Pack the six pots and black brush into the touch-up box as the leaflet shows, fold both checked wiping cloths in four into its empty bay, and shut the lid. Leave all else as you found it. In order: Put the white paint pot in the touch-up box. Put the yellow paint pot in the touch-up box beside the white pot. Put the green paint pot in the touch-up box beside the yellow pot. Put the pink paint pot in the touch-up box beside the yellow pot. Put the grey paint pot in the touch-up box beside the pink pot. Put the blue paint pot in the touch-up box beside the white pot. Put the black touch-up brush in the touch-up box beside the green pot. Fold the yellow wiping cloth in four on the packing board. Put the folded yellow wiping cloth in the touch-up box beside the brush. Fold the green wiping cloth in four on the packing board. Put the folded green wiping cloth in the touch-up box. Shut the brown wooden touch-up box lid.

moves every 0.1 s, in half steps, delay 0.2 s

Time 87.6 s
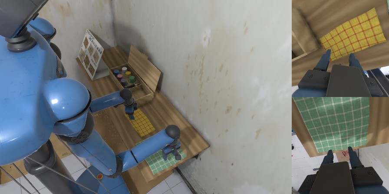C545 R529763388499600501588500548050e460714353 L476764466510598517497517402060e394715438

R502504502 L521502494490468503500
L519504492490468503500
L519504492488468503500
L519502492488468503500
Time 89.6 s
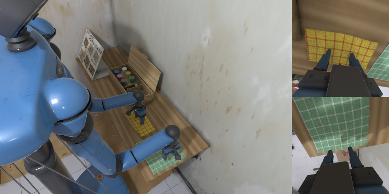C545 R529763388500600500588500548050e460714353 L486776462500600499554500416060e409713443

L500512502500500500460
L500508502500500500460
hold
hold
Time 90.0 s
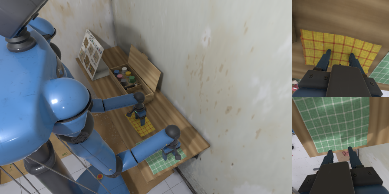C545 R529763388500600500588500548050e460714353 L486779462500600500554500416060e410713443

L502506502500500500490
L502506502500500500490
L500506502500500500490
L500506504500500500490
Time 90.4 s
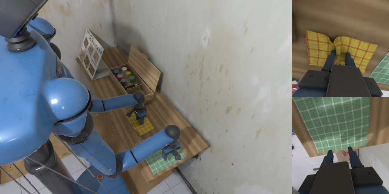C545 R529763388500600500588500548050e460714353 L486779462500600500554500416035e410713443

L500506504500500500490
L500506502498500502490
L502506502498500502490
L502506504500500500490
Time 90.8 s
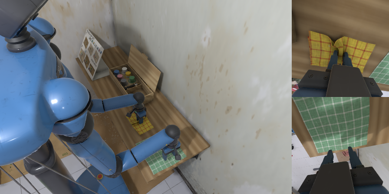C545 R529763388500600501588500548050e460714353 L486779462500600500554500416025e410713443

L500506502500500500492
L500506502500500500495
L500506502500500500495
L500506502500500500493
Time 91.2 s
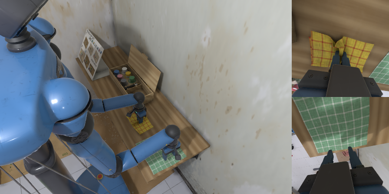C545 R529763388500600500588500548050e460714353 L486779462500600500554500416011e410713443

hold
hold
hold
hold
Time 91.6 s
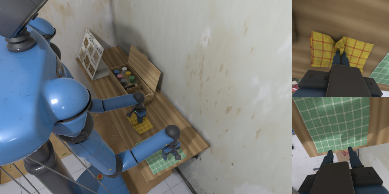C545 R529763388500600500588500548050e460714353 L486779462500600500554500416009e409713443

hold
L500486504
L500462504
L502446502
L502438502
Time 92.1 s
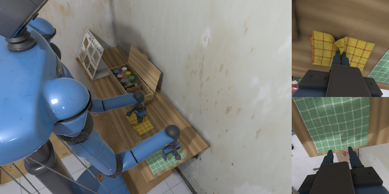C545 R529763388500600500588500548050e460714353 L486774462500600500554500416009e409713443

L505434510
L508436521
L515442535500502500500
L524450552502502498500
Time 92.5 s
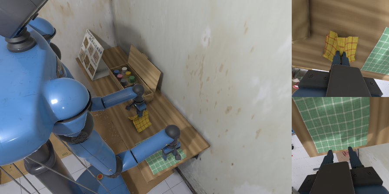C545 R529763388500600501588500548050e460714353 L487759464501600500554500416009e411713443

L532460567502502496500
L534472575502502496500
L533476577503504494500
L534478575503504494500
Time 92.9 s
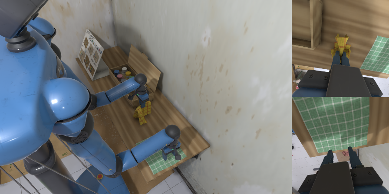C545 R529763388500600500588500548050e460714353 L493749477503600502552500415009e419710449

L529484563502502496500
L520490546
L510496525502500498500
hold
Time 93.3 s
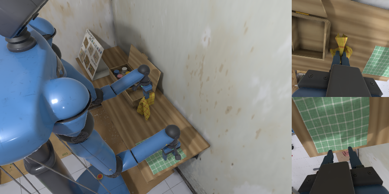C545 R529763388500600500588500548050e460714353 L498745490506600503551499414009e426706456

hold
L502504502
hold
hold
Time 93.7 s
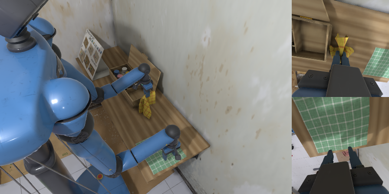C545 R529763388500600500588500548050e460714353 L499744491507600504551500414009e426706456

L492510521498500502500
L480518540496500502500
L471522554494500499500
L469524559492500501500
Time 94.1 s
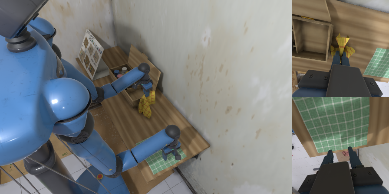C545 R530763388500600501588500548050e460714353 L496746495506600502551499414009e425706458

L469528559490500501500
L471530558490500499500
L473532552488500499500
L474532550486500499500
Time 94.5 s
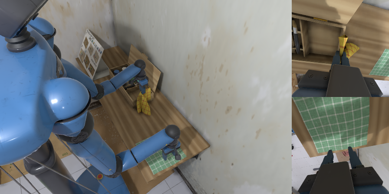C545 R529763388500600500588500548050e460714353 L489751508507600495551493414009e424705464

L476534548488500497500
L478538544488502495500
L480540540488502495500
L481542536488500495500
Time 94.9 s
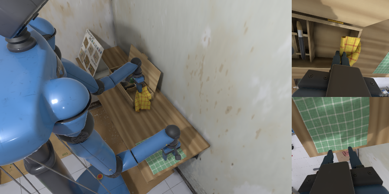C545 R529763388500600501588500548050e460714353 L483758517509598485550483415009e423702471

L485542533491498493500
L489542529494500495500
L492540525496500498500
L492540523496500498508
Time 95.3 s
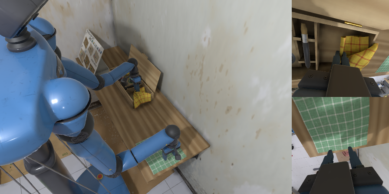C545 R529763388500600500588500548050e460714353 L479766524513597478549475417009e423699478

L494540522496500496500
L496536520496500498500
L499524516
hold
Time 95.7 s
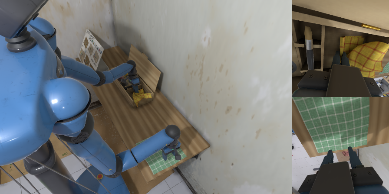C545 R529763388500600500588500548050e460714353 L477773527515596475549471418016e424695484

hold
hold
hold
hold
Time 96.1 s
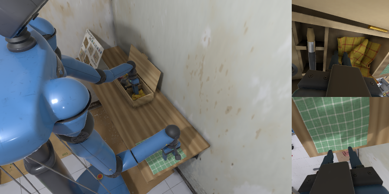C545 R529763388500600500588500548050e460714353 L477774528515596475549471418017e424694484

R499480508498500500530 L501498508
R497456516 L499484512
R484452543 L497472516
R470462572 L495464516
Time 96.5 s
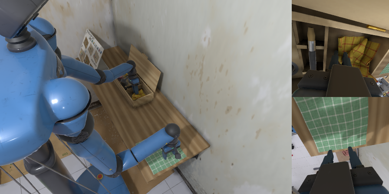C545 R529758389500600500588500548055e461713353 L477771528515596475549471418017e424695484

R464476589500498500500 L494454518502500500500
R459488597 L498446518506500503500
R459494601 L517444508513500507500
R459496601 L538446497521500510540
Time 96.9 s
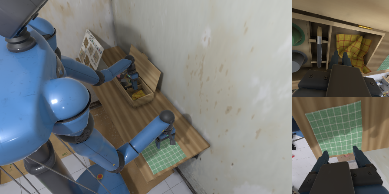C545 R521751407500600500587500549080e462712360 L475760531514596478549473417017e422697482

R459496599 L551452490525500510540
R459496599502498500500 L555456489525498510540
R459496599 L547466492519498508540
R459496601 L534478497514500505540
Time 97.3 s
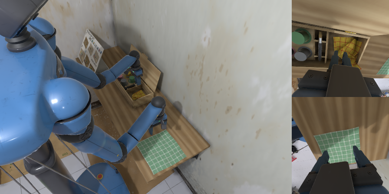C545 R511749429501600500587500549080e464709370 L485748529507600496551493414021e427698476

R459496601 L518492502
R459496601500498502500 L506502503502500500500
R459496601
R459496601
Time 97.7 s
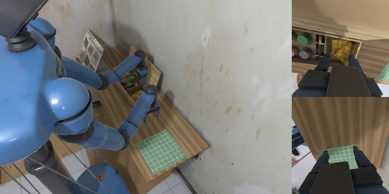C545 R502748450500600499587500550080e465703384 L489744528505600503551500414061e429697475

R459496599
R462496595502498500500
R469498580
R479500558
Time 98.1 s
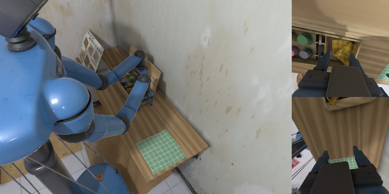C545 R492746471500600499586500551080e465693400 L489744527505600503551500414061e429698475

R491502533
hold
hold
hold
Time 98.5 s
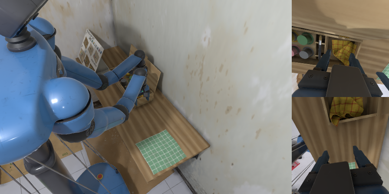C545 R489745478500600500586500551080e465688406 L489744528505600503551500414061e429698475

hold
hold
R503506508
R503506508
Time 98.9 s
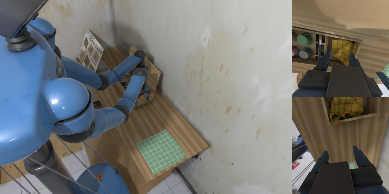C545 R489745478500600500586500551080e465688406 L489744527505600503551500414061e429698475

hold
hold
L491526509498496502468
L479550514498492504500
L466570517497486506500
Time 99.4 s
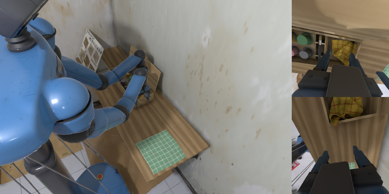C545 R489745478500600500586500551080e465688406 L489744528505600503552500414061e429698475

L462580519497484506500
L471578515498488504500
L483572511498494502500
L495564508
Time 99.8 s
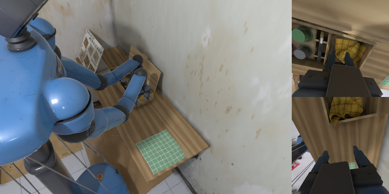C545 R489745478500600500586500551080e465688406 L481759531500600500560500420029e426699476

L501558506
L504544504
L504532504
L504526504
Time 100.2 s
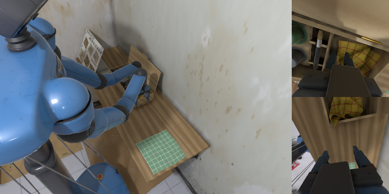C545 R489745478500600500586500551080e465688406 L479772531500600500561500421029e427697477

L502522504
L502516504
L503508506
hold
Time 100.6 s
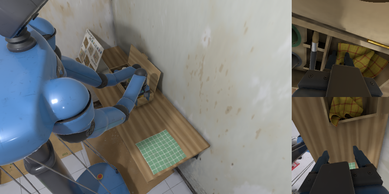C545 R489745478500600500586500551080e465688406 L479776531500600500561500421029e428697478

L504506504500498500472
L504508504
hold
L503508506
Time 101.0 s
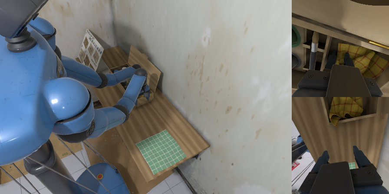C545 R489745478500600500586500551080e465688406 L480776531500600500562500422029e428697478

hold
hold
hold
hold
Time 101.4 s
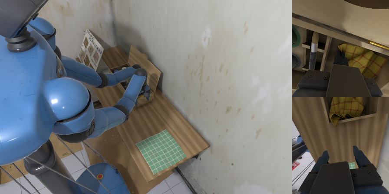C545 R489745478500600500586500551080e465688406 L480776531500600500562500422002e428696478

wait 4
R511506491506500505480 L502484502
R522506474513500507500 L500460500
R534506457519500512500 L500446498
R541506443525500516500 L500438496502502498500
R544508436529500517500 L503426490507504489500
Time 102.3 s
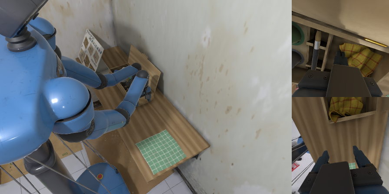C545 R492746474496600507586500551080e466695397 L479770531500600500562500422002e426699475

R546508434529500517500 L507416487512506481500
R546506436529500517500 L507408485516506477500
R544506438529500517500 L508404483516508473500
R544506436528500519500 L508402481516508473500
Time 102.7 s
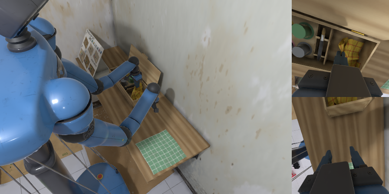C545 R502746459483594528586500551060e469705378 L480751528511599508559500420002e419705467

R546506434528500519500 L508402481516508473500
R548506434527500516500 L512402475518508474500
R548504434527500516500 L515408467518508474500
R546502436527500516500 L522424450516506475500
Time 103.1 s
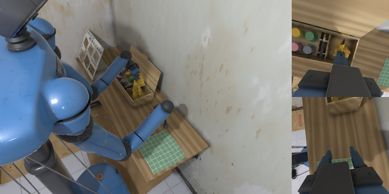C545 R512746443471583549586500551060e470709365 L481728523532593520555499416002e413709461

R541502439527500516500 L530446432512504479500
R532504451521500514500 L537472417509504485500
R525504466513500509500 L540492409507502489500
R513504485506500505500 L542500407505500488500
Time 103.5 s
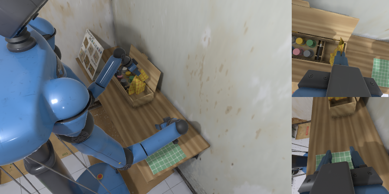C545 R521746429462566564586500551060e473710358 L486712509547583529551500414002e409712452

L540504407505500488500
R502502504500500500500 L538504409505502488500
R502502504 L538504413505502490500
L530504430503500492500
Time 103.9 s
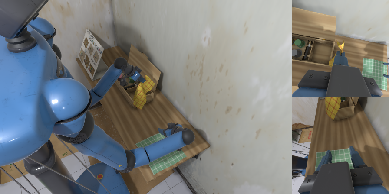C545 R524746425460562567586500551060e474710357 L495712487554578533552501414002e404714443

L524504450503500494500
L514504475500502496500
hold
hold
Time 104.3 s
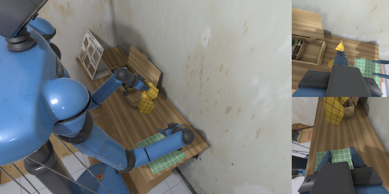C545 R524746425460562568586500551060e474709357 L501711472558573535552500414002e403714440

hold
hold
hold
R502502500
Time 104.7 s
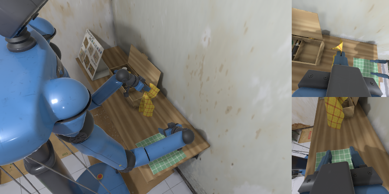C545 R524746426460562567586500551060e474709357 L501711472559573534551499414002e402714440

R500502500
hold
hold
hold
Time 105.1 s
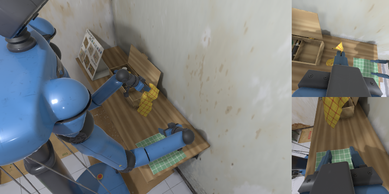C545 R524746425460562568586500551060e474710357 L501712472559573535551500414002e402714440

R502504502
hold
hold
hold
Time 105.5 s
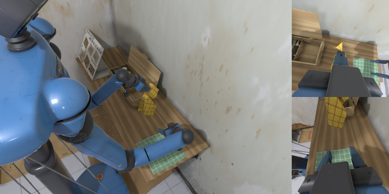C545 R524746425460562567586500551060e474710357 L501712472559573535551500414002e402714440

hold
hold
hold
hold
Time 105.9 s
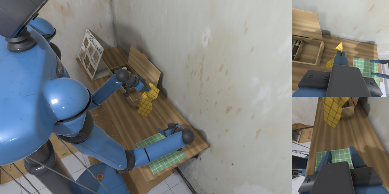C545 R524746425460562567586500551060e474710357 L501712472559573535551500414002e402714440

hold
hold
hold
hold
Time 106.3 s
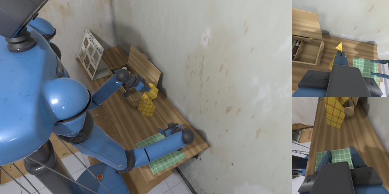C545 R524746425460562567586500551060e474710357 L501712472559573535551500414002e402714440

hold
hold
hold
hold
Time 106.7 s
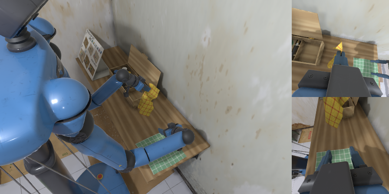C545 R524746425460562567586500551060e474710357 L501712472559573535551500414002e402714440

hold
hold
hold
hold
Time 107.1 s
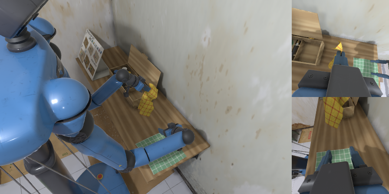C545 R524746425460562567586500551060e474710357 L501712472559573535551500414002e402714440

hold
hold
hold
hold
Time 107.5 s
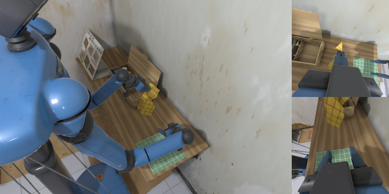C545 R524746425460562567586500551060e474710357 L501712472559573535551500414002e402714440

hold
hold
hold
hold
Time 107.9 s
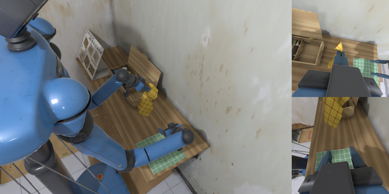C545 R524746425460562567586500551060e474710357 L501712472559573535551500414002e402714440

hold
hold
hold
hold
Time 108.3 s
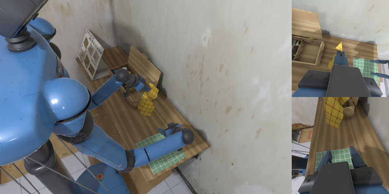C545 R524746425460562567586500551060e474710357 L501712472559573535551500414002e402714440

R500504504498500500490 L498506502
R496508504494500497500 L485512491
R490510503489500493500 L470520479
R484514503481500488500 L458526472
